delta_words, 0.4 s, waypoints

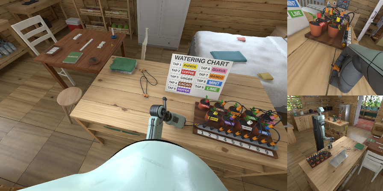R 230 757 357, 14 94 31, 92 -2 -38, 1, tips 23 40 128, 25 68 130, 8 53 78, -14 50 70. Base. Camera 1575, 0 79 61, 100 0 0

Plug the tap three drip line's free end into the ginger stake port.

R up 9 tipaway 0 close 1t500506498i501495498m500501498r500502498 B500500500
